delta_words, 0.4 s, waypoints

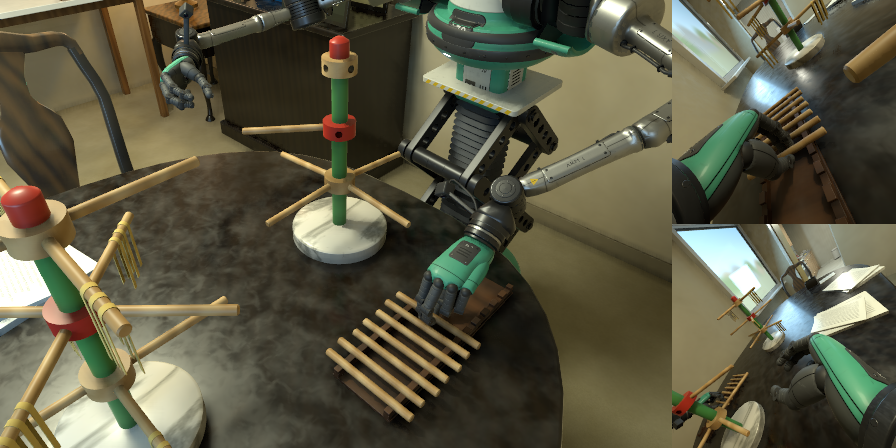R -287 407 956, 69 27 -68, -70 -1 -71, 30, tips 15 24 124, 24 69 126, 6 69 125, -10 40 67, -21 39 59. L 153 601 537, -19 96 -19, 68 26 69, 7, tips 15 -35 124, 24 -57 126, 7 -57 125, -10 -40 62, -21 -40 55. Base. Camera 627, 0 61 79, 100 0 0

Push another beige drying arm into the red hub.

R right 0 close 1t500500500i500499500m500500500r500500500l500501500 L left 2 up 37 away 4 cw 2 close 7t501490497i499506498m499505498r500500496l500500497 B500500500
